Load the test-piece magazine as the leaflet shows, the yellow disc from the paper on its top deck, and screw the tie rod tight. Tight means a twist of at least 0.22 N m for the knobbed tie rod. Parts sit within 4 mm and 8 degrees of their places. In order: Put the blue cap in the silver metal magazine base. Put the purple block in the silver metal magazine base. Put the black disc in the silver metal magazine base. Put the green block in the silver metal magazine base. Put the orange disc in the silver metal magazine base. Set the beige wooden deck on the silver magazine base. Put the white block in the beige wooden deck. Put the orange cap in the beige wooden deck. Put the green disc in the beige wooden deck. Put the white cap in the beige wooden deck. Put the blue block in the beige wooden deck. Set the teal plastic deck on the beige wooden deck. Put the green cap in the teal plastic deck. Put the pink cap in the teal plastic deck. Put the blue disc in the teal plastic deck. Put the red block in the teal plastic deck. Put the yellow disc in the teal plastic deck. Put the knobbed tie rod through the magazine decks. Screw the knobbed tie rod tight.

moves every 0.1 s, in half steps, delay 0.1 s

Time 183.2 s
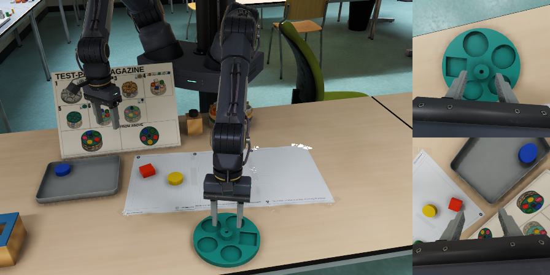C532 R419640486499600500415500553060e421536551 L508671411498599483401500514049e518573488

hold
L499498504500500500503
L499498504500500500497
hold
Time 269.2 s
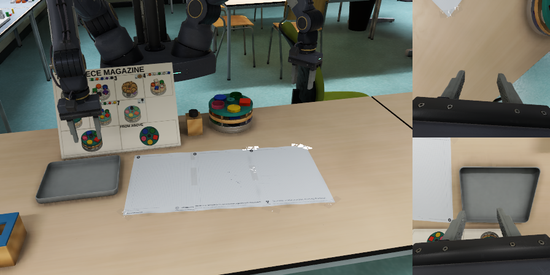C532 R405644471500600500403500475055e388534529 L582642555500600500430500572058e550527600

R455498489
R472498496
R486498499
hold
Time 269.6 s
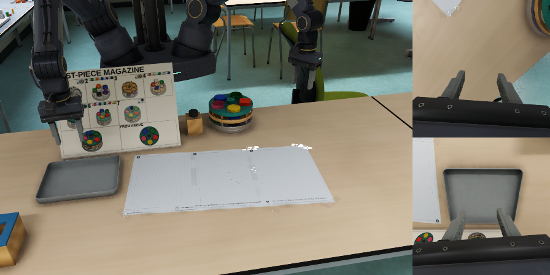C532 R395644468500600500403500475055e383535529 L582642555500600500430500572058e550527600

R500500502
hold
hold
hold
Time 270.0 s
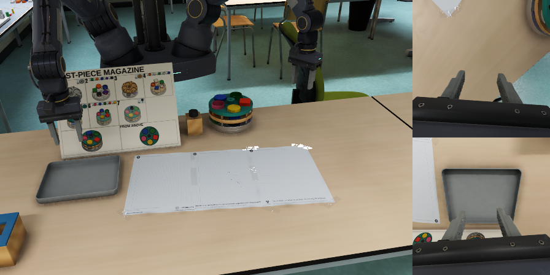C532 R395644468500600500403500475055e383535529 L582642555500600500430500572058e550527600

hold
R500500502
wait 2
R500498502
hold
L496498501
L490498500500504500500
L478498500500508500500
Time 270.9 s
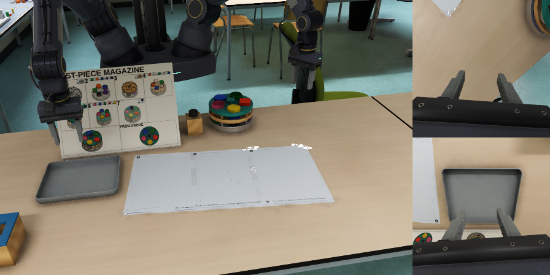C532 R395644468500600500403500475055e383535528 L582642555500600500431500572058e550527600

L465498499498512500500
L449500500498516500503
L435502497500520500500
L423502497500526500500
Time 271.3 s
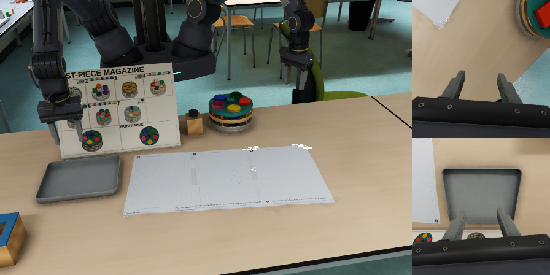C532 R395644468500600500403500475055e383535529 L575642555500600500437500577058e548525600

L414500501500530500500
L407498504500532500496
L402498503500534500500
L400498500500532500500
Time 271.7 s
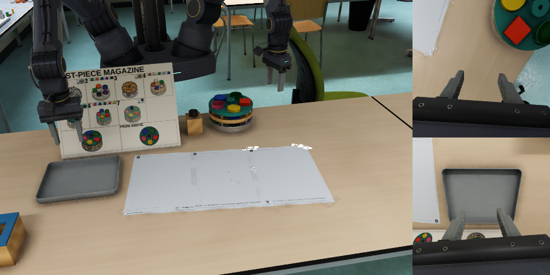C532 R395644468500600500403500475055e383535528 L555642554500600500458500591061e543521599

L400498498500532500500
L407498497500530500500
L406500499500528502496
L408504500500526502500
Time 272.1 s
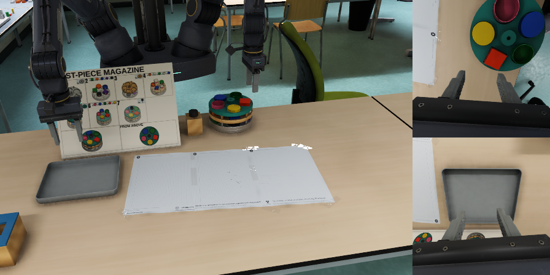C532 R395644468500600500403500475055e383535528 L534642553501600500480500598053e537518597

L415506497500522500500
L422504494500520500500
L424504495500518500500
L426504493500516500500
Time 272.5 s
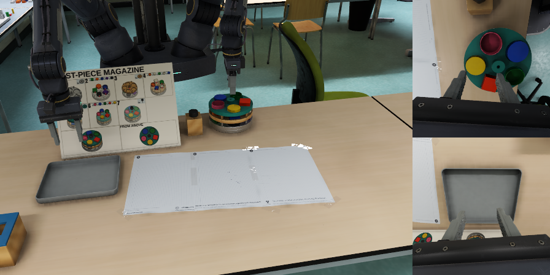C532 R395644468500600500403500475055e383535528 L516643552501600500496500600053e532518590

L429506490500514502500
L433508488500512502500
L435508491500512500500
L433508490500512500500
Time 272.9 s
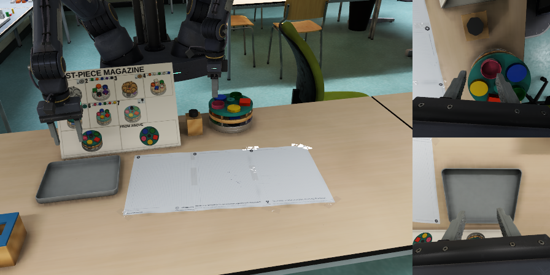C532 R395644468500600500403500475055e383535528 L501645549500600500507500600053e526519581

L437510489500512502500
L445518491500510502500
L458526494
L470532496500502500500
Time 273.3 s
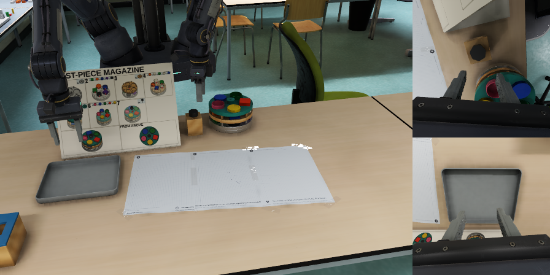C532 R395644468500600500403500475055e383535529 L488648547500600500514500599053e519521572

L480532496
L486526497
L490518500
L496510501
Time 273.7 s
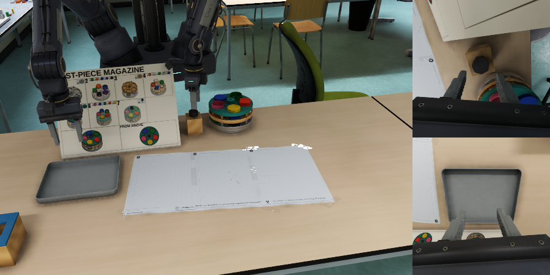C532 R395644468500600500403500475055e383535529 L484655545500600500515500599053e513525564

L498504502
hold
hold
hold
L500504502
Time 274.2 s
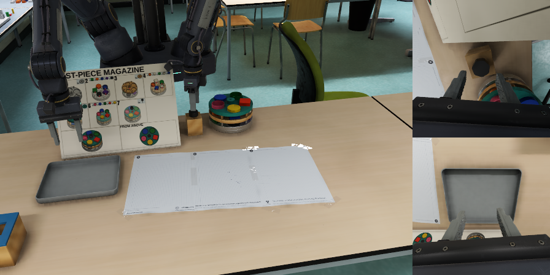C532 R395644468500600500403500475055e383535529 L483656545500600500515500599053e511526563

L498510502500500500503
L494518501
L494526501500500500495
L495530503
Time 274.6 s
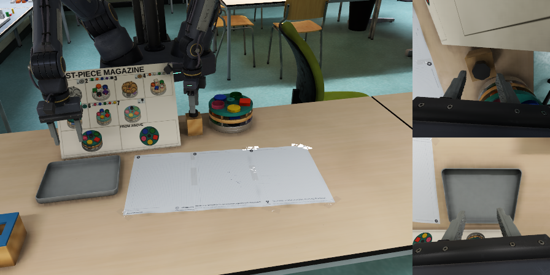C532 R395644468500600500403500475055e383535529 L482659545500600500515500599053e509528561

L497528504
L499518504
L500512502
hold
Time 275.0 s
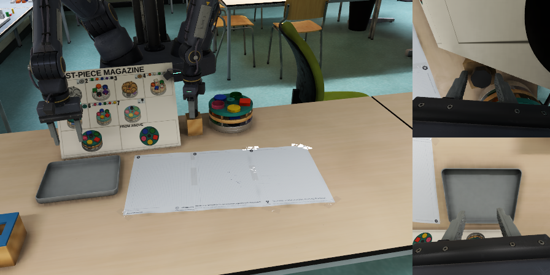C532 R395644468500600500403500475055e383535529 L482664545500600500515500599048e504531556

hold
hold
L502500502500500500492
hold
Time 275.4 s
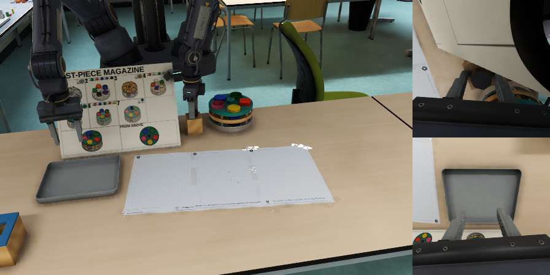C532 R395644468500600500403500475055e383535529 L482665545500600500515500599041e504532555

L502498502500500500492
hold
L500498502498500500492
L500500502
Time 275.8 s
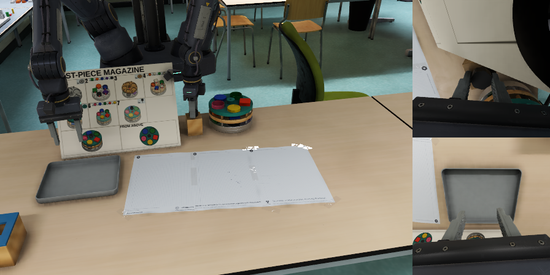C532 R395644468500600500403500475055e383535529 L482664545500600500515500599034e504532556

L500500502500500500492
hold
hold
hold
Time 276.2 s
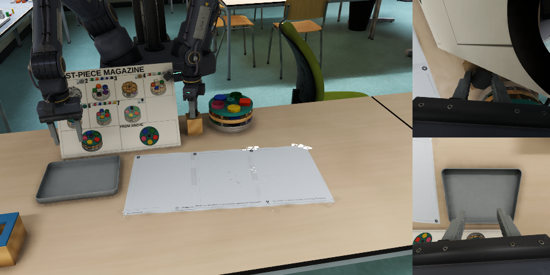C532 R395644468500600500403500475055e383535529 L482665545500600500515500599034e503532555

L500492502
L500486502
L501478504
L501472504
L501468504
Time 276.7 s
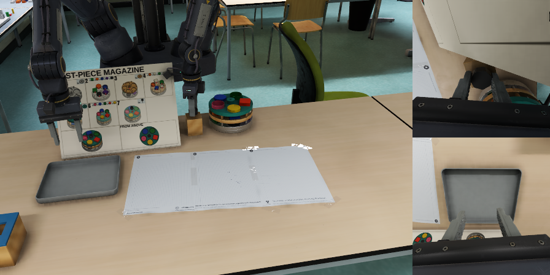C532 R395644468500600500403500475055e383535529 L482663545500600500515500599034e505530557

L503470505
L502468502
L500468500
L498468500
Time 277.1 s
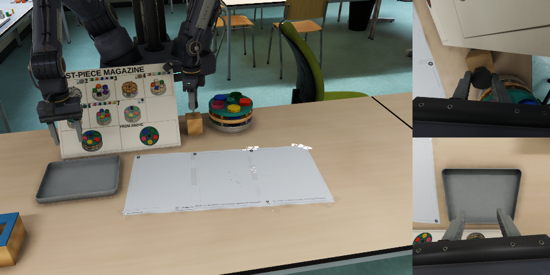C532 R395644468500600500403500475055e383535529 L482655546500600500515500599034e510526563

L500468502
L500470502
L502468500
L502468500
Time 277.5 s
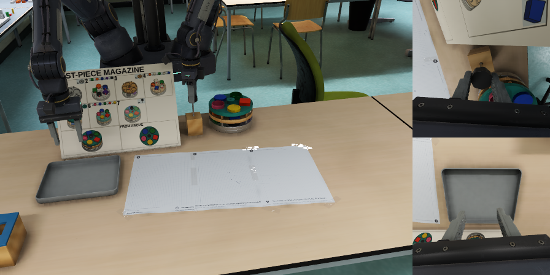C532 R395644468500600500403500475055e383535529 L482649545500600500515500599034e514522568

L504470503
L504476503
L501482504
hold
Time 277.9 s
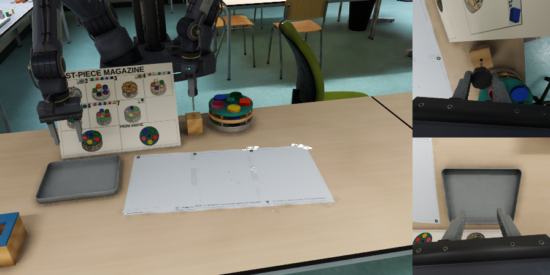C532 R395644468500600500403500475055e383535529 L482643545500600500515500599034e517519573

L502498502
hold
hold
L503496505
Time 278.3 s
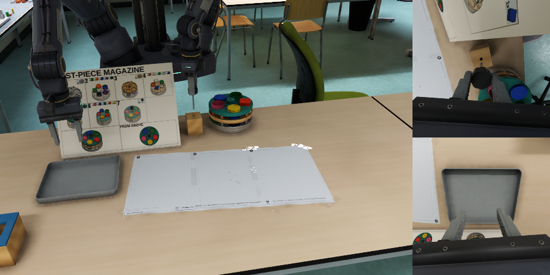C532 R395644468500600500403500475055e383535529 L482642545500600500515500599034e517519574

L509492506
L516484509
L524476513
L531472519
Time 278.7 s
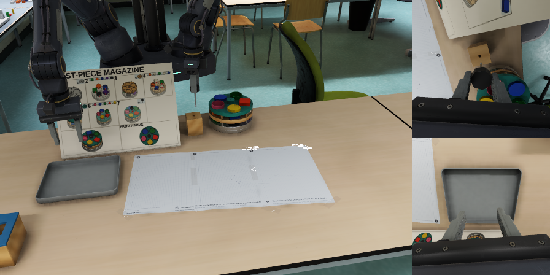C532 R395644468500600500403500475055e383535529 L485639547500600500515500599034e519518577

L540474522
L550482526
L556490526
L558498526
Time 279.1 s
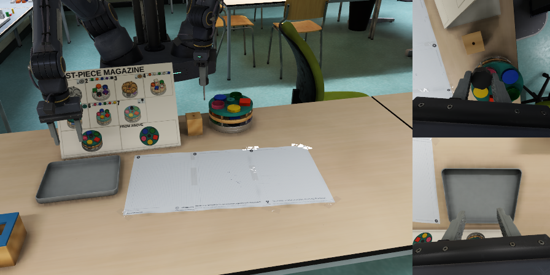C532 R395644468500600500403500475055e383535529 L494635551500600500515500599034e524514587

L556502526
L558502528
L557500530
L556502528
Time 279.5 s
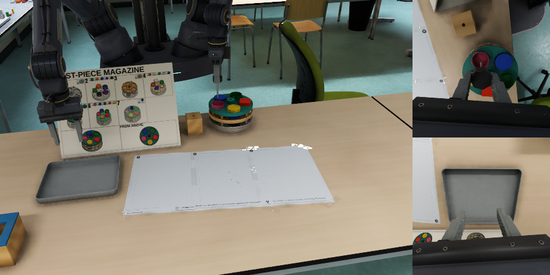C532 R395644468500600500403500475055e383535528 L506635557500600500515500599034e528513596

L552504525
L539512520
L522518515
L511518506
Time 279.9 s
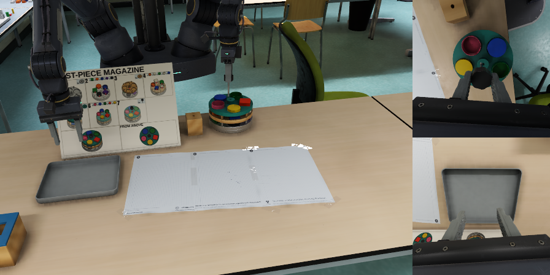C532 R395644468500600500403500475055e383535528 L516637561500600500515500599034e530513602

L504514503
hold
hold
hold
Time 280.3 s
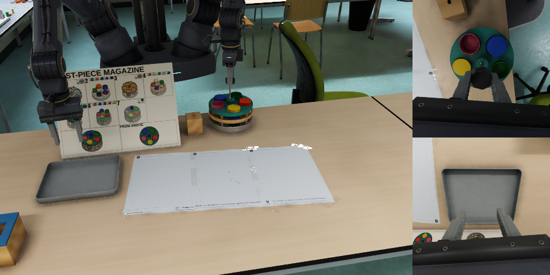C532 R395644468500600500403500475055e383535528 L517640562500600500515500599034e532514599

L500500502
L502502502
L502504502
L501502504
hold
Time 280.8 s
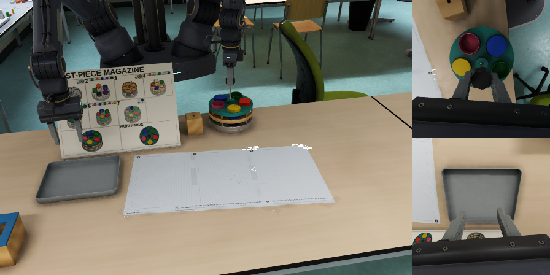C532 R395644468500600500403500475055e383535528 L517640562500600500515500599034e532514599

L500500502
hold
hold
L502500500
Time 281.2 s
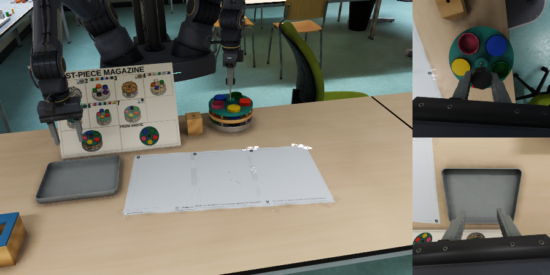C532 R395644468500600500403500475055e383535528 L517641562500600500515500599034e532514598

L502502500
L502506500
L500508502
L500510502
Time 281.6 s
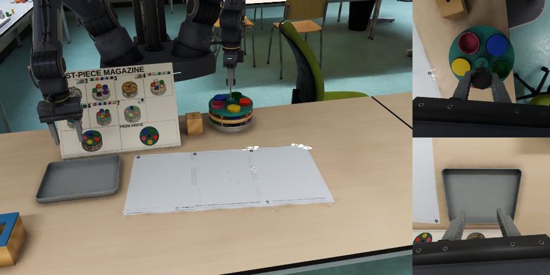C532 R395644468500600500403500475055e383535528 L517641562500600500515500599034e532515598

L498510502
L498508502
L498508502
hold
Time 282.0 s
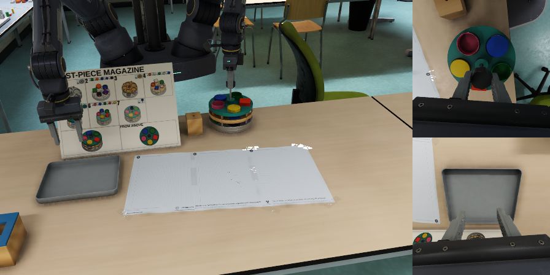C532 R395644468500600500403500475055e383535528 L517644562500600500515500599034e533516595

hold
hold
L500504500
L500510502
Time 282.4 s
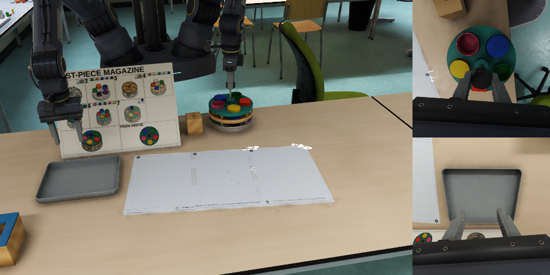C532 R395644468500600500403500475055e383535528 L517644562501600500515500599034e533516594

L500512502
L499512504
L500514502
L500516502
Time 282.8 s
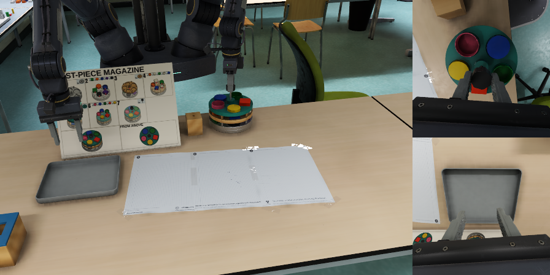C532 R395644468500600500403500475055e383535528 L517647562500600500515500599034e533517591

L498516502
L498516502
L498514502
L500514502
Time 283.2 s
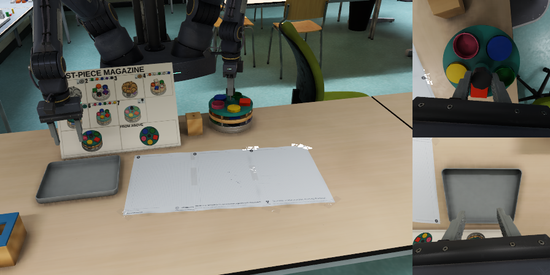C532 R395644468500600500403500475055e383535528 L517651562501600500515500599034e533519586

L500512502
L500510502
L500506502
hold
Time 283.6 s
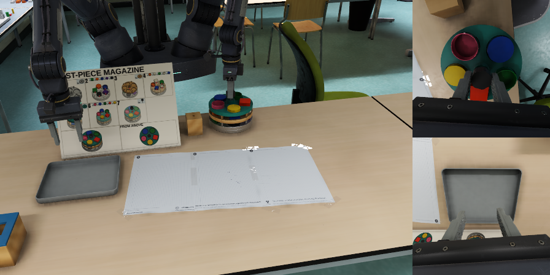C532 R395644468500600500403500475055e383535528 L517654562500600500515500599034e532521583

hold
L500502502
L500504502
L500506502
L500506502
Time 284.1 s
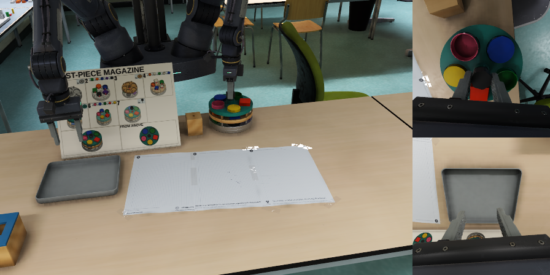C532 R395644468500600500403500475055e383535529 L517654562500600500515500599034e532521582

L500506502
L498504500
hold
hold
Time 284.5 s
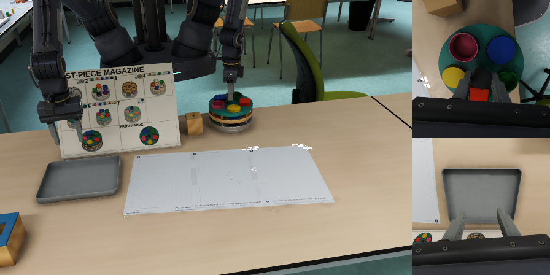C532 R395644468500600500403500475055e383535528 L518656562500600500515500599034e532522580

L498500500
L498502500
L496502501
L496504501
hold
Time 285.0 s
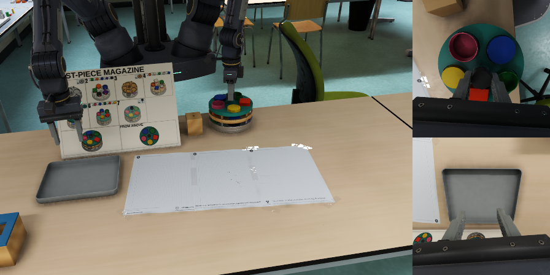C532 R395644468500600500403500475055e383535528 L518656562501600500515500599034e532522580

hold
L496504501500504502505
L494504501500510502500
L494504501500514500500
L494504501500518502500
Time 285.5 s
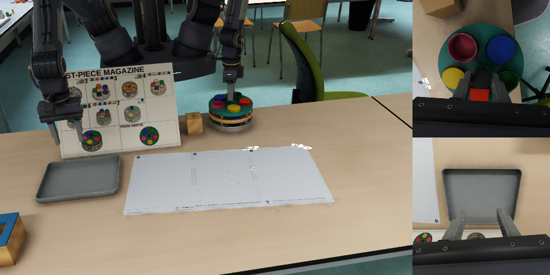C532 R395644468500600500403500475055e383535528 L518656562501600500519500598034e532523580

L494504501500524502500
L494504501500530502500
L494504501500534502500
L496504501500536502500
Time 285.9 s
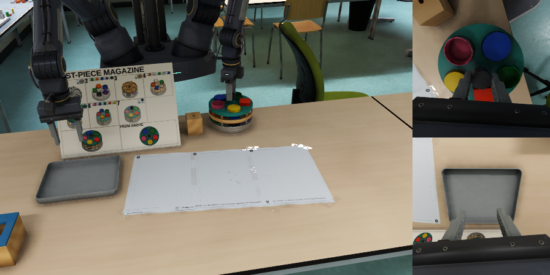C532 R395644468500600500403500475055e383535528 L518656562501600500537500593034e533523580

L496504501500538502500
L495504503500538502500
L495504503500536502500
L496504501500536502500
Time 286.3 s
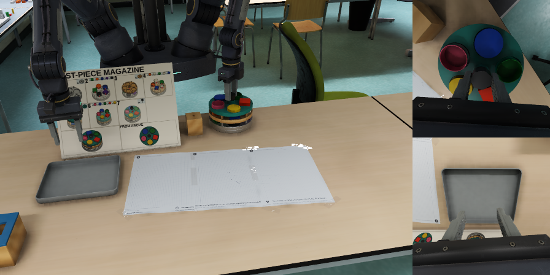C532 R395644468500600500403500475055e383535528 L517656562501600500560500580034e535524581

L495504503500538502500
L495504503500538502500
L495506503500538502500
L496506501500536500500
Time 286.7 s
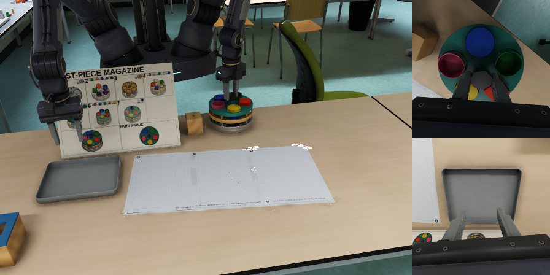C532 R395644468500600500403500475055e383535528 L517656562500600500579500561034e537524582

L495506503500536502500
L495506503500536502500
L495506503500536500500
L496506501500536502500
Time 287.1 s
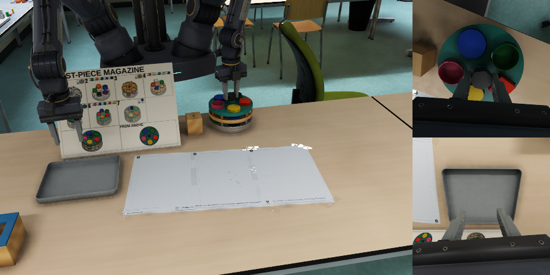C532 R395644468500600500403500475055e383535528 L517656562501600500593500538034e538525583

L496506501502538502500
L496504501500538500500
L497504504500536502500
L497504504500536502500
